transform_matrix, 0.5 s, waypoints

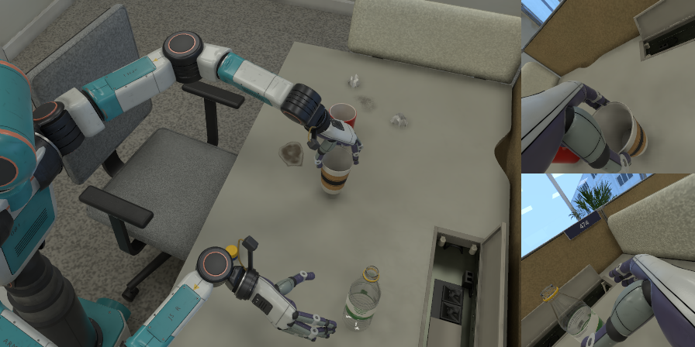R 741 33 162, 76 55 -34, 59 -81 0, 93, tips 15 -10 122, 21 103 119, 4 105 123, -13 105 119, -28 102 98. L 688 436 138, 0 0 -100, -86 -50 0, 76, tips 16 -2 122, 24 -94 122, 7 -93 123, -8 -29 66, -17 -31 57. Camera 772 -474 1106, -20 63 -75, 95 31 1
right matrix: 0.279 0.588 0.760 0.741 0.201 -0.809 0.552 0.033 0.939 -0.001 -0.344 0.162; gripper: 0.093; thumb: 0.015 -0.010 0.122; index: 0.021 0.103 0.119; middle: 0.004 0.105 0.123; ring: -0.013 0.105 0.119; little: -0.028 0.102 0.098
left matrix: 0.504 -0.863 0.001 0.688 -0.863 -0.504 -0.001 0.436 0.001 0.000 -1.000 0.138; gripper: 0.076; thumb: 0.016 -0.002 0.122; index: 0.024 -0.094 0.122; middle: 0.007 -0.093 0.123; ring: -0.008 -0.029 0.066; little: -0.017 -0.031 0.057

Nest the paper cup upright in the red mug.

right matrix: 0.279 0.588 0.759 0.741 0.201 -0.809 0.552 0.034 0.939 -0.001 -0.344 0.161; little: -0.028 0.101 0.098
left matrix: 0.621 -0.784 -0.003 0.668 -0.784 -0.621 -0.001 0.585 -0.001 0.003 -1.000 0.226; gripper: 0.061; thumb: 0.016 -0.010 0.122; index: 0.023 -0.089 0.123; middle: 0.007 -0.091 0.123; ring: -0.008 -0.029 0.064; little: -0.016 -0.031 0.058
